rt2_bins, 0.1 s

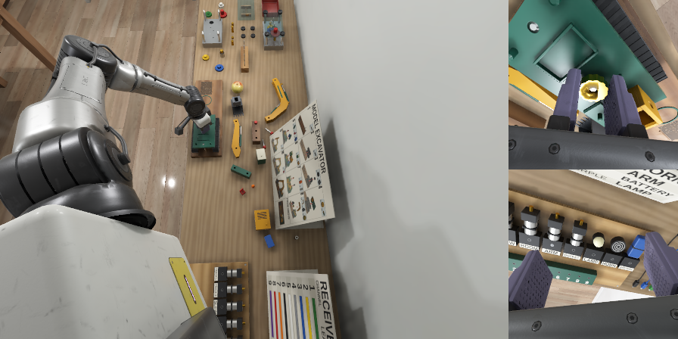R 60 -240 210, -2 -1 -100, 2 -100 1, 94. L 252 603 106, 0 0 -100, -18 98 0, 27. Base. Head 61 69. Camera 187 49 938, 18 31 -93, 87 -49 0

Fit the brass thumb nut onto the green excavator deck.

0 128 128 128 128 128 128 0 128 128 128 128 128 85 212 128 128 128 128 128
